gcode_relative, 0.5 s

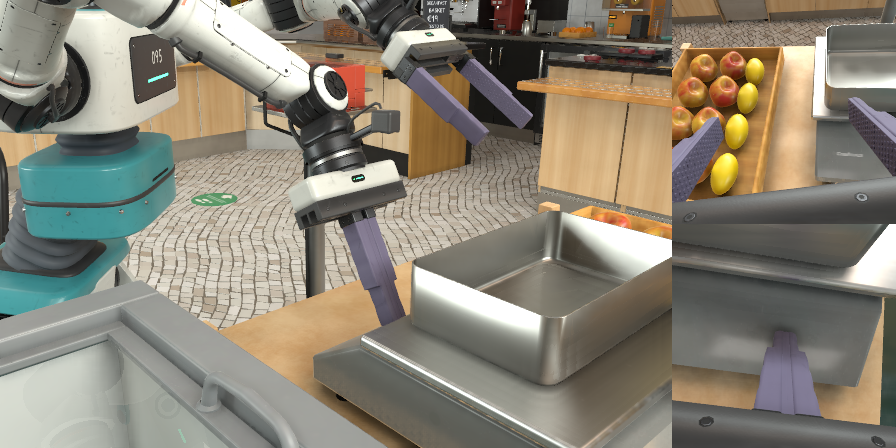R 521 -392 73, 35 -36 -86, -71 -71 0, 0. L 658 -193 249, 68 -45 -58, -55 -84 0, 128. Camera 508 -1067 410, -7 94 -33, 100 7 0

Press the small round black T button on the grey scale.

T1 G91 G1 X-15.1 Y15.3 Z39.5 A0.0 B0.0 C0.0 S40.0
